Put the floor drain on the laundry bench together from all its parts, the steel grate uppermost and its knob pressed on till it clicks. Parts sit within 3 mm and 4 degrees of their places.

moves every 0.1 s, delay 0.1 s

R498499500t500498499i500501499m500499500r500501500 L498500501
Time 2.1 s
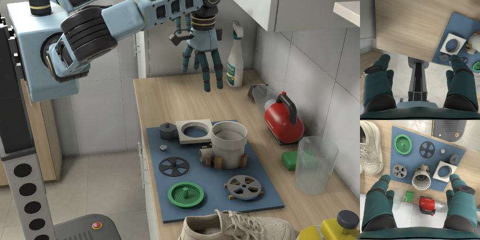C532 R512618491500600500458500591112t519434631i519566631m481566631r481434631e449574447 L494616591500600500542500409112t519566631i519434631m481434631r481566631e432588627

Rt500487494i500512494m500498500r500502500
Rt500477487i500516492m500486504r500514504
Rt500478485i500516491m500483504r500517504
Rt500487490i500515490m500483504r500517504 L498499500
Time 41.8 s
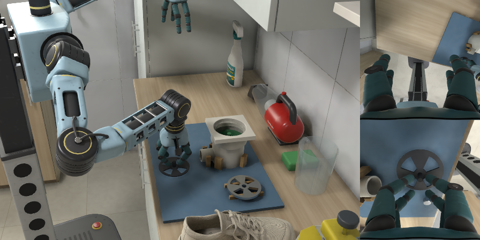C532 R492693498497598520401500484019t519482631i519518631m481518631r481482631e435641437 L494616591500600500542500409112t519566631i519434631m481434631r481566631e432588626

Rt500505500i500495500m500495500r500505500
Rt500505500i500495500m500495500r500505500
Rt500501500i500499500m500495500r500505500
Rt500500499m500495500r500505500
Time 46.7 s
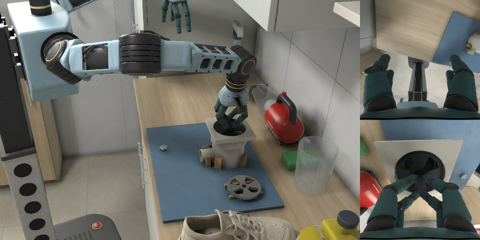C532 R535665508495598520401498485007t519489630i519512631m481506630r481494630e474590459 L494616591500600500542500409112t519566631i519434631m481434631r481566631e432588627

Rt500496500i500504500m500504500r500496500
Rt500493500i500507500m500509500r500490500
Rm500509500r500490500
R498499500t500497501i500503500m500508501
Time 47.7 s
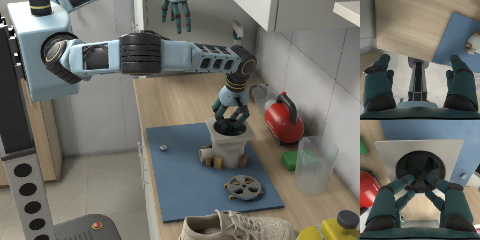C532 R535665508495598520401498485022t519481632i519519631m481518631r481481631e474590459 L494616591500600500542500409112t519566631i519434631m481434631r481566631e432588627

R499483499
R502472495499500500500
R506465488497500499500
R514471473496500499500
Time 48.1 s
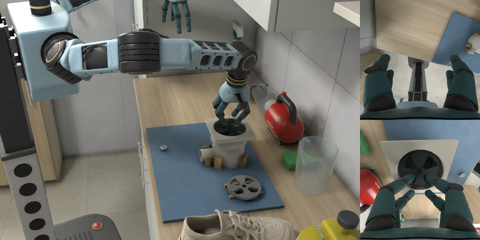C532 R536658506495598519401498485022t519481632i519519631m481518631r481481631e473588459 L494616591500600500542500409112t519566631i519434631m481434631r481566631e432588627

R522483459495500499500
R526497449495500499500
R525507445494499498500
R519519447494499498500
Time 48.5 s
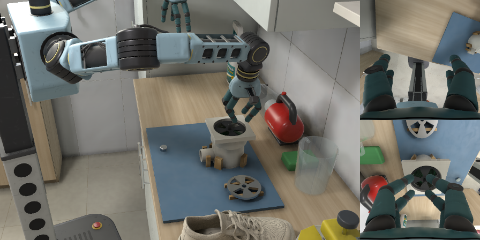C532 R542653495496599515401498485022t519481632i519519631m481518631r481481631e473588459 L494616591500600500542500409112t519566631i519434631m481434631r481566631e432588627

R511530450494499498500
R501542457494500498500e501521491
R493549464494500497500e499521487
R488553471494500497500
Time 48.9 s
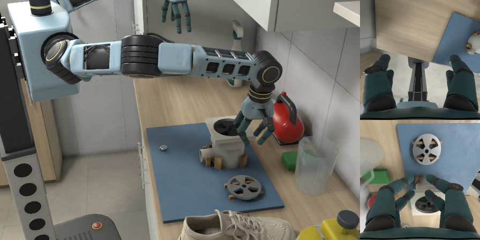C532 R547662477497600509401498484022t519481632i519519631m481518631r481481631e474592458 L494616591500600500542500409112t519566631i519434631m481434631r481566631e432588627

R487552475494500498500
R489544481495500498500
R491535487
R494522493498500499500
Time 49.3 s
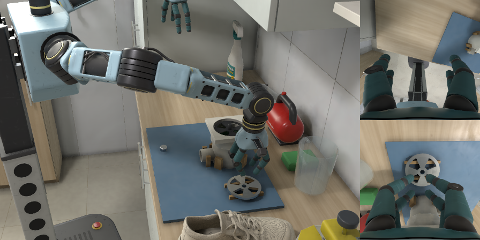C532 R544682467499600502401499484022t519481632i519519631m481518631r481481631e473599454 L494616591500600500542500409112t519566631i519434631m481434631r481566631e432588627

R496512497
R497504499499500499500
hold
hold
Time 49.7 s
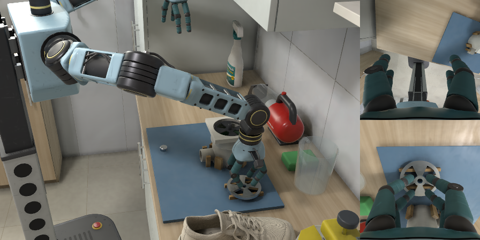C532 R543687465500600500401500484022t519481632i519519631m481518631r481481631e473600454 L494616591500600500542500409112t519566631i519434631m481434631r481566631e432588627

hold
R498503501
R498507501500501500500
R499511501
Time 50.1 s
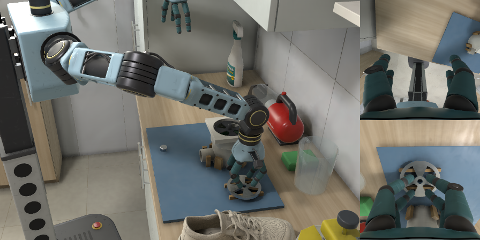C532 R543687465500600500401500484022t519481632i519519631m481518631r481481631e473600454 L494616591500600500542500409112t519566631i519434631m481434631r481566631e432588627

R499511500e507501509
R499509500
R498506500
R498503501
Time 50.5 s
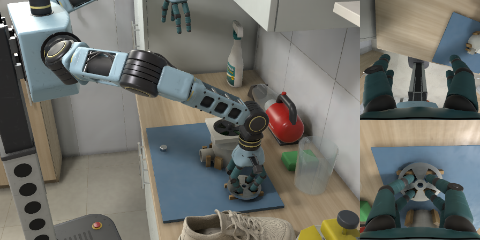C532 R543691465500600500401500485022t519481632i519519631m481518631r481481631e475600456 L495616591500600500542500409112t519566631i519434631m481434631r481566631e432588627

hold
hold
hold
Rt500506500i500494500m500495500r500506500
hold
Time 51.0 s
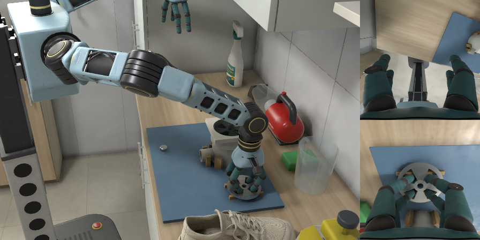C532 R543692466500600500401500485022t519481632i519519631m481518631r481481631e475601457 L494616591500600500542500409112t519566631i519434631m481434631r481566631e432588627

Rt500507500i500494500m500494500r500506500
Rt500503499i500498499m500498499r500502499
Rt500508497i500489496m500489496r500510496
Rt500514493i500480491m500481491r500519491
Rt500517491i500475487m500475487r500523488
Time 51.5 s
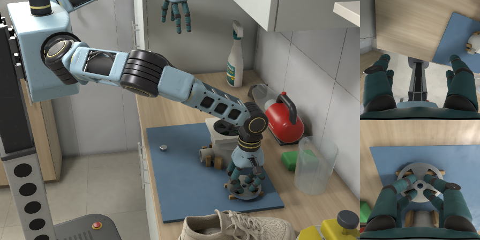C532 R543692466500600500401500485012t519486632i519515631m481514631r481487631e475601457 L494616591500600500542500409112t519566631i519434631m481434631r481566631e432588627

Rt500516492
Rt500510496i500484492m500484492r500515492
Rt500511495i500483491m500483491r500517491
Ri500481490m500481490r500518490
hold
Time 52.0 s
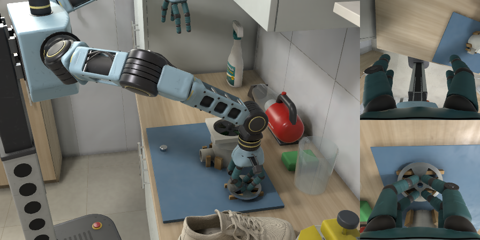C532 R543691466500600500401500485003t518491629i519510629m481510629r481491629e475600457 L494616591500600500542500409112t519566631i519434631m481434631r481566631e432588627

hold
R498494500
R498484500
R499465502
R497448505
R496437510
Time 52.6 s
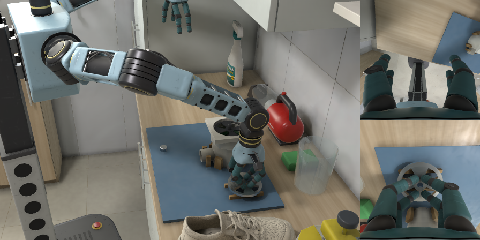C532 R543687465500600500401500485003t518491629i519510630m481510629r481491629e474599455 L495616591500600500542501409112t519566631i519434631m481434631r481566631e432588627

R494434515
R493438525499500501500
R491445535
R488460547
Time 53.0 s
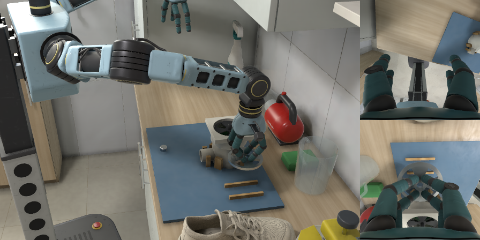C532 R542666470501600500401501485003t518491629i519510630m481510629r481491629e469591453 L494615591500600500542500409112t519566631i519434631m481434631r481566631e432588627

R486474556500499501500e505484515
R485488561
R485499561
R487507551
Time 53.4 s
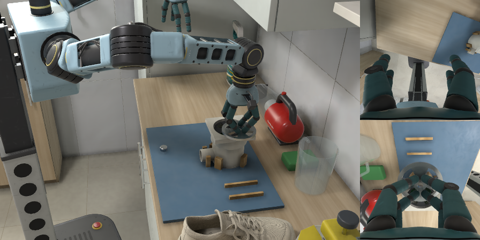C532 R539655488500600499401500484003t518491629i519510630m481510629r481491629e470584457 L494616591500600500542500409112t519566631i519434631m481434631r481566631e432588627

R489512539
R493511523
R496507511
R497503504
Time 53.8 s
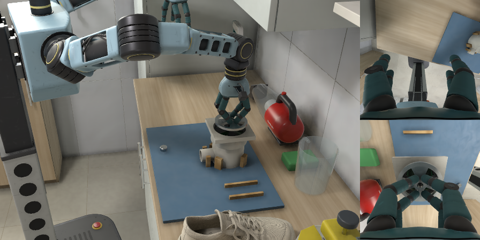C532 R536659502499600499401499484003t518491629i519510630m481510629r481491629e473582463 L495616591500600500542500409112t519566631i519434631m481434631r481566631e432588627

hold
hold
hold
R499503501500500499500
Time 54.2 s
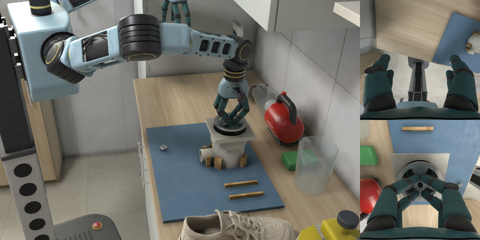C532 R535660503499600500401499484003t518491629i519510630m481510629r481491629e473582464 L494616591500600500542500409112t519566631i519434631m481434631r481566631e432588627

R499507501501501498500
R499511500
R498512500
R498510500
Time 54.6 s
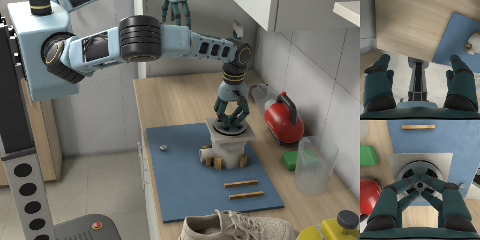C532 R536663503501600501401501485003t518491629i519510630m481510629r481491629e474583463 L494616591500600500542500409112t519566631i519434631m481434631r481566631e432588627

R498507501
hold
hold
hold
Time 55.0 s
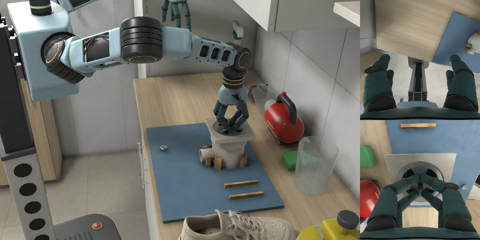C532 R536665504501600501401501485003t518491629i519510629m481510629r481491629e474584464 L494616591500600500542500409112t519566631i519434631m481434631r481566631e432588627

Rr500518491
Rt501507497i500487494m500487494r500512494
Rt501498500i500499499m500499499r500500499
Rt501492502i500508502m500508502r500491502
Rt501490502i500510502m500510502r500490502
Rt500491502i500510502r500491502
Rt500497501i500505501m500504501r500496501
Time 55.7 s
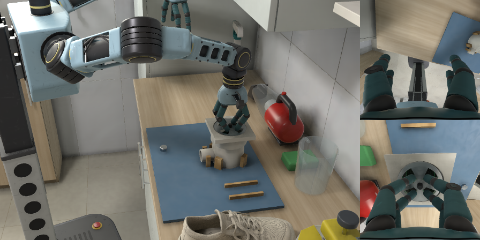C532 R536665504501600501401501485018t519483631i519516631m481516631r481484631e474584464 L494616591500600500542500409112t519566631i519434631m481434631r481566631e432588627

Ri500501500m500501500
R498499500t500501500
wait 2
R499491500
R497483500
R488474500501500500500
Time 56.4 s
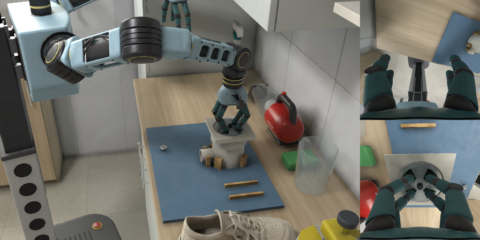C532 R536665503501600501401501485021t519481632i519519631m481518631r481481631e474584464 L494616591500600500542500409112t519566631i519434631m481434631r481566631e432588627

R476471498503500501500
R459479496504500501500
R444491495505500502500e470515458
R437507501505500502500
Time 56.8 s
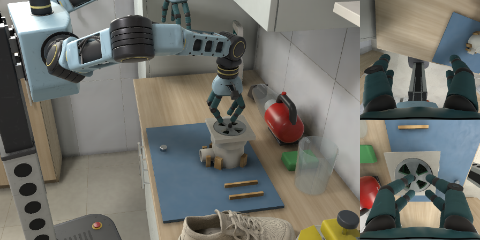C532 R529656503501600504401501485021t519481632i519519631m481518631r481481631e468582457 L495616591500600500542500409112t519566631i519434631m481434631r481566631e432588627

R437519509505499502500
R442530517505499502500
R446536523506499503500
R450540526506499503500
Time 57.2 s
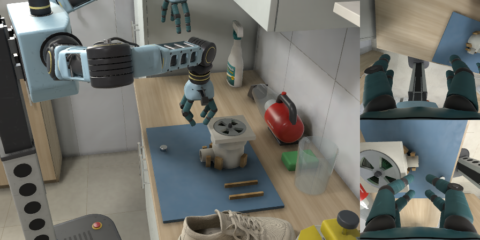C532 R509661505500600510401502485021t519481632i519519631m481518631r481481631e458591444 L494615590500600500542500409112t519566631i519434631m481434631r481566631e432588626

R453542527506499502500
R456542527506500502500
R460542525506500502500
R467536521505500502500
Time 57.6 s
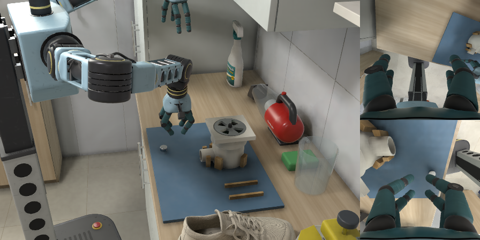C532 R493676514498599516401501484021t519481632i519519631m481519631r481481631e459598442 L494616591500600500542500409112t519566631i519434631m481434631r481566631e432588626

R475530516504500501500
R484520510
R491511505
R496504502
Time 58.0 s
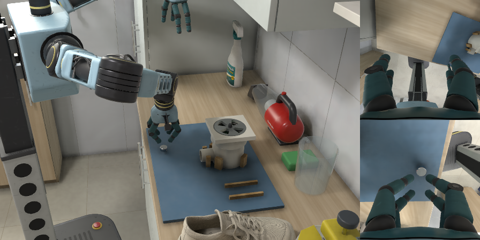C532 R484687521496598521401500484021t519481632i519519631m481519631r481481631e463598445 L494616591500600500542500409112t519566631i519434631m481434631r481566631e432588626

hold
R499500500
hold
hold
hold
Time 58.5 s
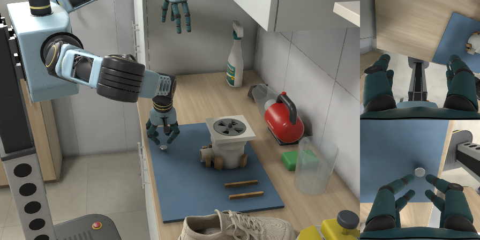C532 R483688521496598521401500484021t519481632i519519631m481519631r481481631e464599445 L494616591500600500542500409112t519566631i519434631m481434631r481566631e432588626

R499503500501500500500t500495500i500505500m500505500r500495500
R498508500t500494500i500506500m500506500r500494500
R498511500
R499512500
R499510501
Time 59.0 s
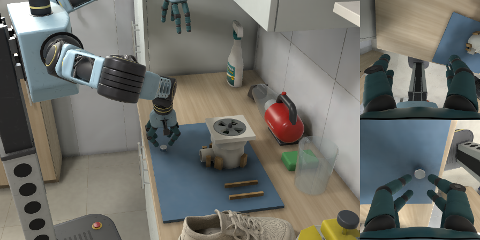C532 R483691521496597522401500484031t519476632i519524631m481523631r481476631e464599446 L494616591500600500542500409112t519566631i519434631m481434631r481566631e432588626

R499507500
hold
hold
R498500500
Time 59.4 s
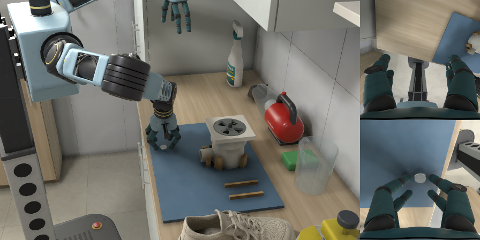C532 R483694521496597522401500484033t519475632i519525631m481524631r481475631e466599447 L494616591500600500542500409112t519566631i519434631m481434631r481566631e432588626

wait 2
Rt500506500i500494500m500494500r500506500
Ri500489500m500490500
Rt500506500i500495500m500495500r500506500
Rt500507500i500494500m500495500r500506500
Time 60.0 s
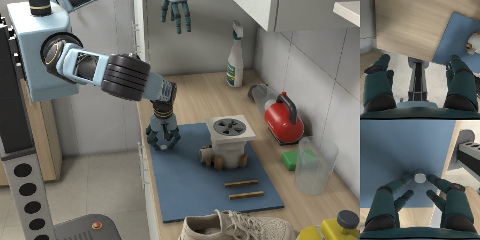C532 R483694521496597522401500484025t519479632i519520631m481520631r481479631e466599447 L494616591500600500542500409112t519566631i519434631m481434631r481566631e432588626

Rt500503499i500498499m500498499r500502499
Rt500506498i500491497m500493498r500506498
Rt500509496i500486494m500489495r500510495
Rt500510496i500483493m500487495r500512495
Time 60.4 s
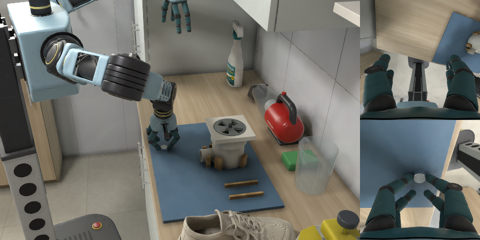C532 R483694521496597522401500484020t519481631i519517631m481513630r481486630e466599447 L494616591500600500542500409112t519566631i519434631m481434631r481566631e432588626

Ri500484494
Rt500510496i500483494
Rt500510497r500504499
Ri500484494
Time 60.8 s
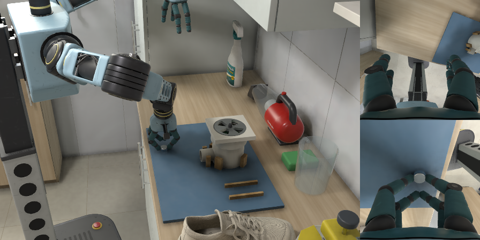C532 R483694521496597522401500484018t519482631i519517631m481506627r481493627e466599447 L494616591500600500542500409112t519566631i519434631m481434631r481566631e432588626

hold
hold
R500492500500501500500
R504484499500503500500
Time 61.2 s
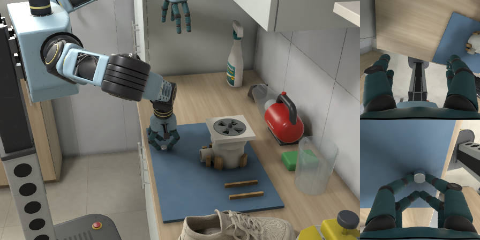C532 R483693521496597522401500484019t519482631i519517631m481506627r481493627e466599447 L494616591500600500542500409112t519566631i519434631m481434631r481566631e432588626

R513471496500508500500
R524462493500513500500
R533455491500517500500
R538453490500519500500
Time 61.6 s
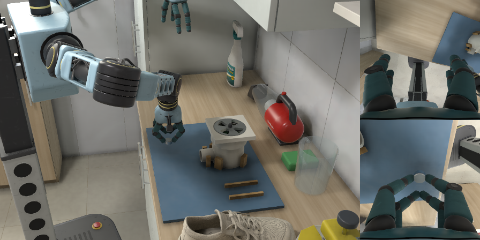C532 R489684519499597523400500495018t519482631i519517631m481506627r481493628e462600443 L494616591500600500542500409112t519566631i519434631m481434631r481566631e432588626

R541453490500520500500
R542453490500520500500
R544455489499520499500
R546458488499520499500
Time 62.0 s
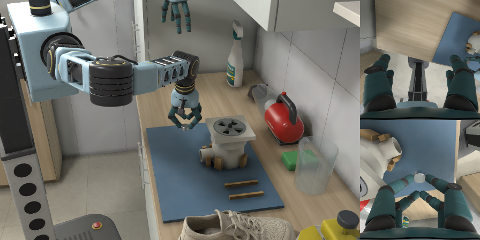C532 R504668516504597523402499518018t519482631i519517631m481506627r481493628e459599442 L494616591500600500542500409112t519566631i519434631m481434631r481566631e432588626

R550464488500520499500
R553470488500520500500
R554482487500519500500
R553493488500518499500
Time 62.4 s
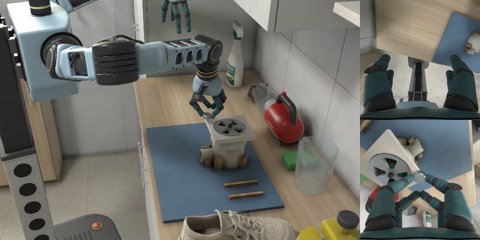C532 R524655510509597520410499544018t519482631i519517631m481506627r481493628e463587449 L494616591500600500542500409112t519566631i519434631m481434631r481566631e432588626

R543504490500515499500
R531511493500512498500
R517512495500508498500
R507508497
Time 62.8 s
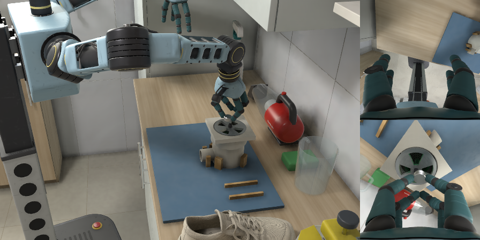C532 R537658508512597519417499556018t519482631i519517631m481506627r481493628e468585454 L495616591500600500542500409112t519566631i519434631m481434631r481566631e432588627

R500504499
hold
hold
hold
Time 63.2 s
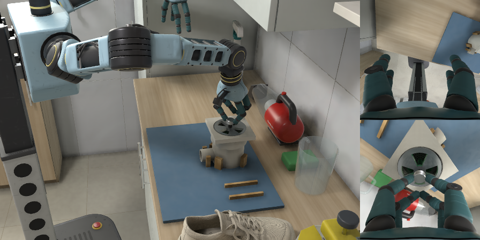C532 R538659507513597519419500558018t519482631i519517631m481506627r481493628e469585455 L494615591500600500542500409112t519566631i519434631m481434631r481566631e432588627

hold
R499499500499501500500
R499500500
R499501501499501501500
R498501501499500501500
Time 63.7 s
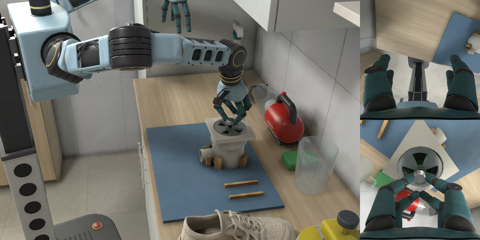C532 R538660507513597518419500559018t519482631i519517631m481506627r481493628e469585456 L494616591500600500542500409112t519566631i519434631m481434631r481566631e432588627

R498503501498500501500
R498504501
R499505501
R499505500500500500500
